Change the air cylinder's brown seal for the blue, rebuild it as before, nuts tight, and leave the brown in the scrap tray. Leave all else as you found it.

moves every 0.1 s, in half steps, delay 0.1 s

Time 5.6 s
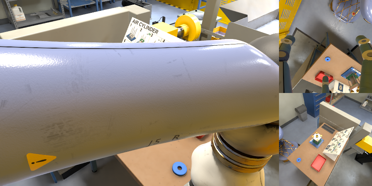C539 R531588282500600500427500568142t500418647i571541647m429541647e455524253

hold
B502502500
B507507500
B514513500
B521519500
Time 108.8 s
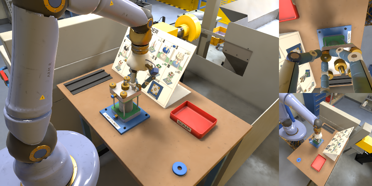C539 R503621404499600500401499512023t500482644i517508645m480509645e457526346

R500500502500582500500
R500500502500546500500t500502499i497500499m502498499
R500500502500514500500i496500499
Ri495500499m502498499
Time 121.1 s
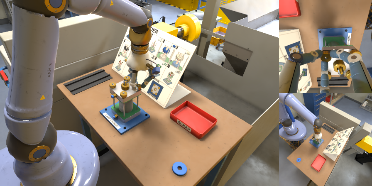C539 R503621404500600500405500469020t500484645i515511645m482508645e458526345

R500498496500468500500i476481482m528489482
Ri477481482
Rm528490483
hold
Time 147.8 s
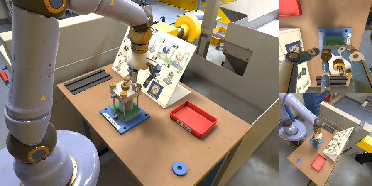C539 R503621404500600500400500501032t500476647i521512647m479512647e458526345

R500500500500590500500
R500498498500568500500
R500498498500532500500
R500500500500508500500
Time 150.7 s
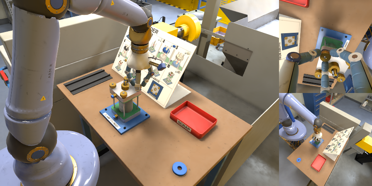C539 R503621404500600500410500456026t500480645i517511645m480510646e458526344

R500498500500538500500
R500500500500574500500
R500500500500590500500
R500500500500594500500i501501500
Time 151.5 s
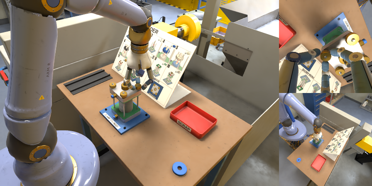C539 R503621404500600500416500554029t500478646i519511646m480511646e457526345

R500500500500502500500t500499500i501501500m499500500
hold
hold
Rt500502500i498499500m503499500
Rt500504501i497498501m504498500
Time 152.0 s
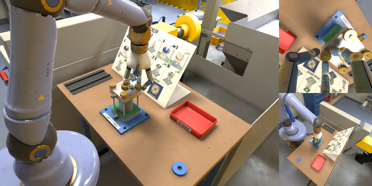C539 R503621404500600500417500556030t500477646i520512646m480511647e457526345

hold
Rt500504499i494497498m506496498
R500500500500494500500t500511495i485491492m516491492
R502500498500462500500t500506497i491495495m510495495
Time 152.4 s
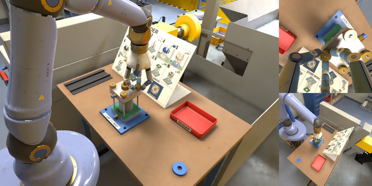C539 R503621404500600500416500555022t500481646i517510646m483509646e457526345

R502498498500426500500
R500498498500410500500t500505497i492494495m510495495
R500500498500406500500t500507496i490492494m513494493
R500500500500408500500t500510495i487491492m516493491
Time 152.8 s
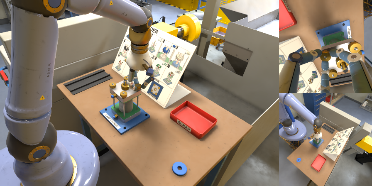C539 R503621404500600500400500495022t500482645i516510645m483508646e458526344

R502498500500416500500t500515493i481487489m523490487
R502498498500448500500t500519490i477485484m527487483
Rt500520490i475484483m528487482
R500498498t500518490i476484484
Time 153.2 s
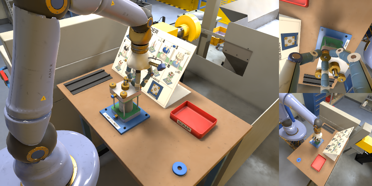C539 R503621404499600500410499456020t500483645i515510645m483508645e459526344

Ri478485484m526488483
Rt500513494i483488490m520491489
Rt500505498i494496497m507497497
Rt500499500i501500500m499500500
Rt500499500i501501500m499501500
Rt500499500i501501500m499501500
Rt500499500i501501500
hold
Rt500499499
R500500500500506500500m501500499
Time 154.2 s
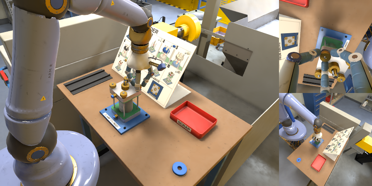C539 R503621404500600500410500456026t500479646i518512646m480509646e458526344

R500500500500538500500
R500500500500572500500
R500498500500590500500
R500498500500594500500
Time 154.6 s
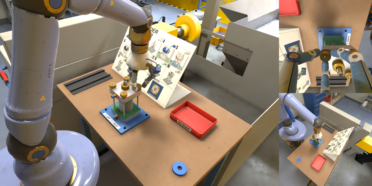C539 R503621404500600500400500501027t500479645i518512646m480510646e458526344

R500498500500592500500
R502500500500584500500
R502500500498552500500
hold
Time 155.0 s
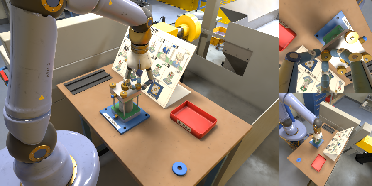C539 R503621404500600500417500555027t500479645i518512646m481510645e457526345

hold
hold
Rt500501502i502500501m503500502
Rm503500502
Rt500502501m502500500
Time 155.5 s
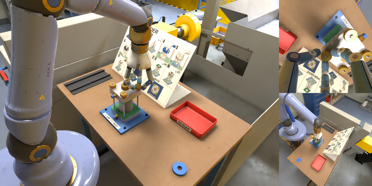C539 R503621404500600500417500556027t500479647i519512647m482510647e457526345

Rt500506497i489493495m510495495
R500500500500480500500t500514492i478487488m520489487
R500500498500442500500t500517490i475485484m524486484
R500498498502416500500t500509495i483490490m517492490
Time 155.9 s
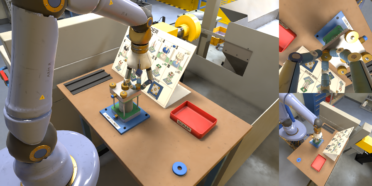C539 R503621404500600500407500538020t500484644i516509645m483508645e457526345

R500498498500408500500t500510495i482489489m520491489
R502498498500406500500t500514492i478487485m525489484
R502498498500408500500t500519489i473484481m530487480
R502498498500432500500t500520488i472483479m532486478
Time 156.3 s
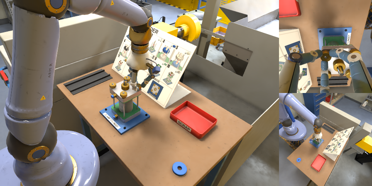C539 R503621404500600500405500469019t500484644i515509645m483507645e458526344

R500498498500468500500t500520488i471483478m532486476
hold
Ri471483478m533486476
Rt500521487i470482476m534486475
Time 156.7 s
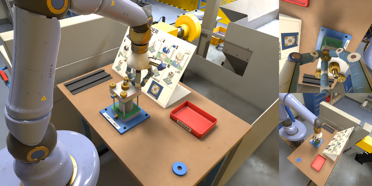C539 R503621404500600500410500456019t500484644i515509645m483507645e459526344

R502496496t500511494i483490490m519492490
Rt500500501i499500500m500499500
Rt500499500i501501500m499500500
Rt500499500i501501500m499501500
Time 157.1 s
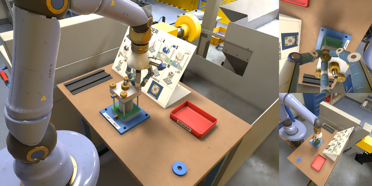C539 R503621404500600500410500456023t500482645i516510645m480508646e459526344

Rm501500499
hold
R500500500500520500500
R500500500500558500500m503499499
R498500500500584500500
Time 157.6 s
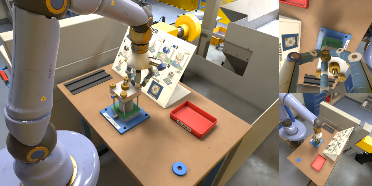C539 R504621404500600500406500467024t500482645i517510645m479509646e458526344

R498500500500594500500m503498499
R500500500500594500500t500500499m503498498
R500500500500590500500
R500500500500568500500
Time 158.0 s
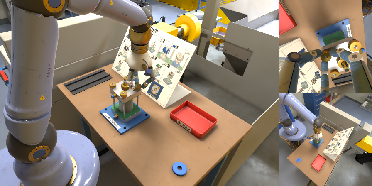C539 R503621404500600500407500536024t500481644i518510645m481509645e457526345

R500500500500532500500m502498499
R500500500500508500500
Rt500501500m502497499
Ri498499499
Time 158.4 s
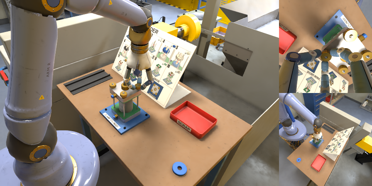C539 R503621404500600500417500556023t500481644i517510645m482508645e457526345

Rt500505498i488493494m512495495
Rt500515493i476486485m524489486
Rt500522488i469482477m531484478
Rt500522488
R502498500500480500500t500522487i469482476m530483477
R502498500500442500500m531483477
R500498498500416500500t500523486i469480475m532483476
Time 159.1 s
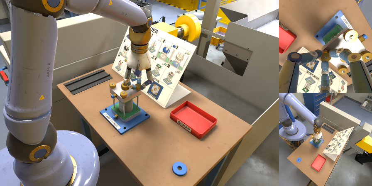C539 R503621404500600500411500545020t500483644i515511645m483507644e457526345

R500498498500408500500t500526483i467476469m536484471
R502498500500406500500t500528481i465473465m540484466
R502498500500408500500t500529479i466471463m541485464
R500498498500432500500t500528480m542485464
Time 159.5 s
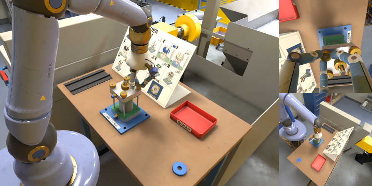C539 R503620404500600500403500477016t500487641i511514644m483503643e458526344

R504504496500468500500t500523484i466473464m538485466
hold
hold
R502500500500500500500
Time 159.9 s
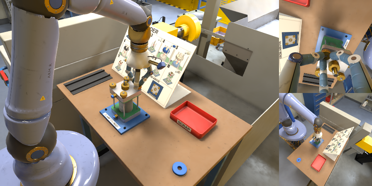C539 R503620404500600500411500455014t500489640i511514644m484502643e458526344

hold
hold
hold
R500500500500500500500
hold
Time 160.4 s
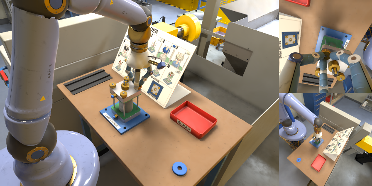C539 R503620404500600500411500455014t500489641i511514644m485502643e458526344

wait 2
Ri465474464m537484466
Rt500520487i469475470m534487472
Rt500507497i484484488m520495489
R502502498500526500500t500492504i503495500m501506501
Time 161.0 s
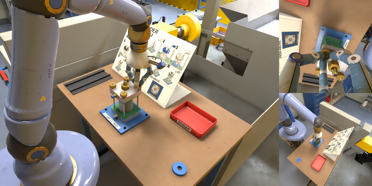C539 R503620404500600500411500455013t500488641i511513644m485502643e458526344

R504504496500564500500t500488506i510499503m494510504
R504506496500588500500t500486506i510501503m491509504
R504508496500596502500t500485506i511501503m492509503
R500504500500594502500t500493502i505500501m495506501
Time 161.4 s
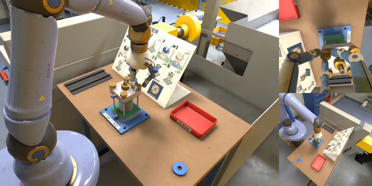C539 R503621404500600500401500512033t500475647i521512647m478511647e457526344

R498500500500590500500t500501500i501500500m500502500
R500498500500564500500t500503499i498500500m502499500
R502498500500528500500t500503499
R500500500
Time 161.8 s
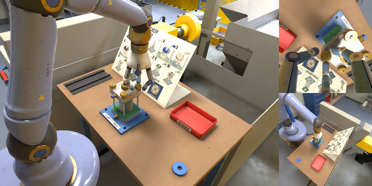C539 R503620404500600500417500556034t500475647i521512647m479513647e457526345

Rm501499500
R500500500500500500500t500501500i499499500m501499500
Rt500503500i498499500m502498500
Rt500511496i485491493m514491493
Rt500502500i497498500m503498500
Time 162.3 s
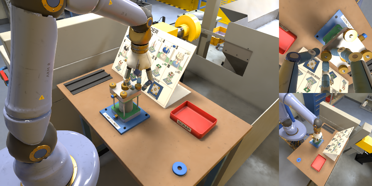C539 R503621404500600500417500556025t500480646i518510646m482510646e457526345

Rt500507497i490494495m510494495
Rt500516492i477487486m522488486
Rt500524486i468482476m532482476
R500498500500476500500t500522488i471483478m529484479
R500498500500438500500t500520488i472484479m528484480
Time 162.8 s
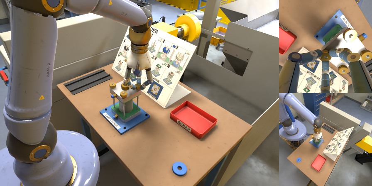C539 R503621404500600500413500550020t500483645i515510646m484508645e457526345

R500498498500414500500t500520489i473483480m527486481
R500496500500406500500
R500496500500408500500i474481480m529487481
R500498498500410500500
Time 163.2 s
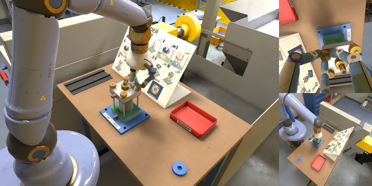C539 R503621404500600500401500484020t500483645i515511645m483507645e458526344

R500498498500434500500m529488481
R500498498500472500500
hold
R500498498500500500500
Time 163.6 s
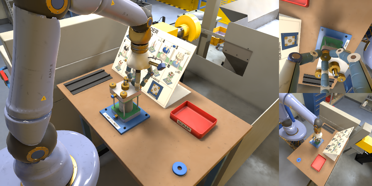C539 R503621404500600500410500456020t500483645i515510645m484508645e459526344

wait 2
R500496498i475480480m529489481
R500494498
hold
R502492496
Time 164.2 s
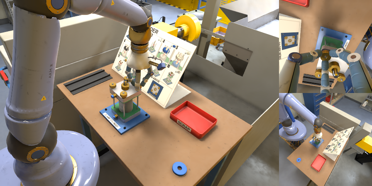C539 R503621404500600500410499456020t500483645i516510645m484508645e459526344

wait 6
Ri475481481m528489482
hold
hold
R500498498500500500500
hold
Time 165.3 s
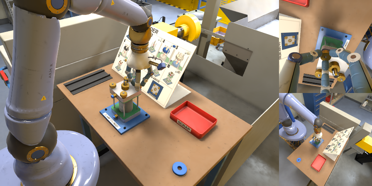C539 R503621404499600500410499456020t500483645i516509646m484509645e459526344

R500498498
hold
R500500498
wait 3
Rt500518491i476483483m524489485
Rt500508496i489491494m512495494
Rt500499500i500500501m500500501
Ri501500500m499501500
R500500500t500499500i501501500m499501500
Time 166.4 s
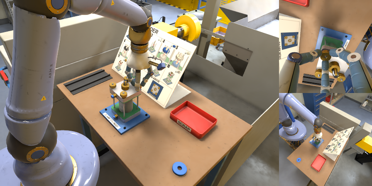C539 R503621404500600500410499456024t500480645i517510646m482509646e459526344

R500500500t500499499i502501499m499501499
Rt500497499i502501499m498502499
Ri502501500
Rt500498500i502501500
R500498500500528500500t500498501i502501500m498501501
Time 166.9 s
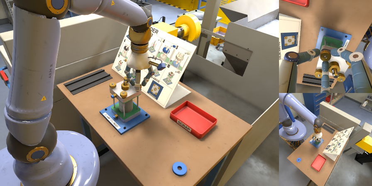C539 R503621404499600500410499456029t500477644i520511646m481511645e459526344

R502496498500566498500t500498502i502501501
R502496498500588498500t500498502i502501501m498501502
R500498500500594500500m498501501
R500502502500592500500t500499500
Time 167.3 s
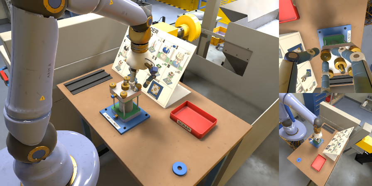C539 R503620404500600500401500514034t500475647i522512647m478512647e457526344

R500502500500588500500t500499500
R498502500500562500500
R500500500500526500500
hold
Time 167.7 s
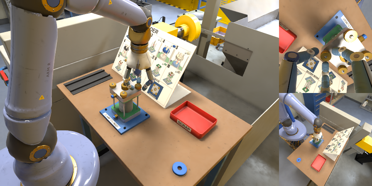C539 R503621404500600500417500556035t500474646i522513647m478513647e457526345

hold
Rt500501500i499500500m501500500
Rt500505500i496498500m504498500
hold
Rt500505500i496497500m504497500
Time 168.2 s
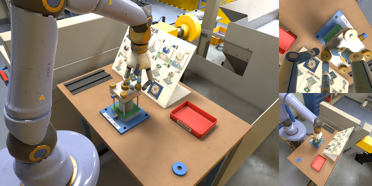C539 R503621404500600500417500556029t500478646i519511647m480511647e457526345

Rt500506498i492495497m508495497
Rt500516492i479488488m521488488
R500500500500498500500t500523487i470483478m529483479
R500498500500472500500t500515492i478488486m521488487
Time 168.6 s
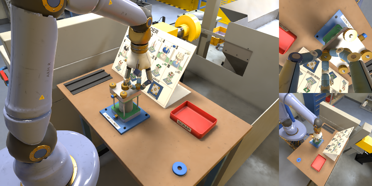C539 R503621404500600500417500555020t500483645i517509646m484508645e457526345

R500496500500436500500t500509496i484492492m515493492
R500496498500414500500t500510495i484491491m517493491
R500496498500406500500t500513493i480489488m520491488
R500494500500406500500t500515492i478487486m523490486
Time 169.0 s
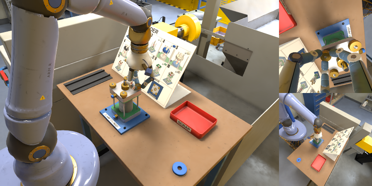C539 R503621404500600500400500500020t500483645i516509646m483508645e458526344

R500494500500410500500t500516491i477486484m525489484
R500494498500438500500i477486485m525489485
R500494498500476500500
hold
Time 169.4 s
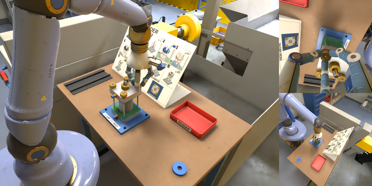C539 R503621404500600499410500456020t500483645i516509646m483508645e458526344

hold
R500500498500500500500
hold
Rm526490485
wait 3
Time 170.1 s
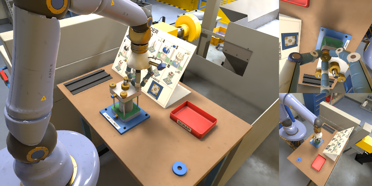C539 R503621404500600500410500456020t500483645i516509645m483508645e459526344

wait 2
Rt500514493i480489488m522491487
Rt500506498i491495496m510496496
Rt500499500i501500500m500500501
R500500500t500499500i501500500m499501500
Rt500499499i501501499m499501499
Rt500498499i501501499m499501499
Rt500497500i502501500m498502500
Ri502501500
R500498500500502500500i503501500m498501500
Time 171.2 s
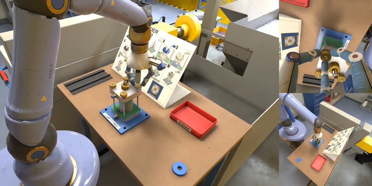C539 R503621404500600500410500456027t500479645i519511646m480510646e459526344

R500498500500532500500t500498501i503501501m498502501
R500496498500568500500t500497501i502501501
R500496500500588500500t500497501
R500498500500594500500t500497501i501501500
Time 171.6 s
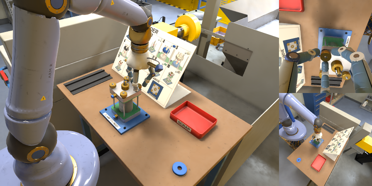C539 R503620404500600500401500489033t500476646i522512646m478512647e458526344

R500500500500592500500i501501500
R500500500500588500500
R500500500500558500500
R500500500500522500500
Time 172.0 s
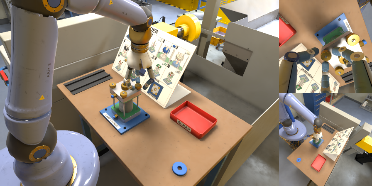C539 R503620404500600500415500552035t500474647i522513646m478512647e457526345

hold
hold
Rt500504500i497498500m504498500
Rt500505500i496498500m505498500
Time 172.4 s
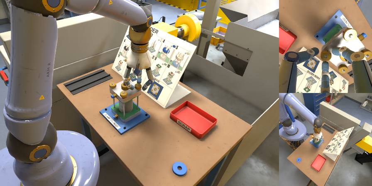C539 R503620404500600500417500556034t500475647i522513646m479512647e457526345

Rt500505500i496498500m505498500
Rt500504500i496498500
Rt500506498i492495497m509495496
Rt500514493i482490490m519489489
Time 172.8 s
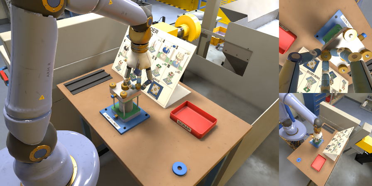C539 R503620404500600500417500556024t500481646i518510646m483510647e457526345

R500500498500486500500t500510495i487493493m514492492
R500500498500450500500t500508496i489494494m512493493
R500498498500420500500t500509496i488492494m514492493
R500496500500408500500t500511495i486490492m517491491
